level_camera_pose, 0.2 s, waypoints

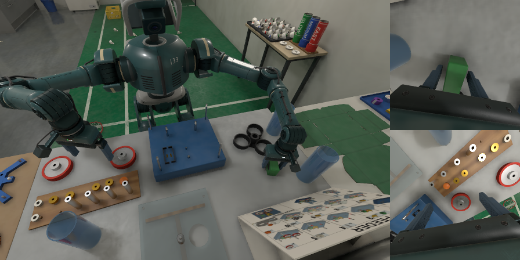R -326 482 310, 0 100 0, -99 0 14, 110. L 336 665 374, 0 100 0, -99 0 11, 58. Base. Camera 693, 1 76 65, 100 -1 0
R418620327500600500401500514110 L584666343500600500401500511058 B500500500

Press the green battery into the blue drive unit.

L584666343500600500401500511018
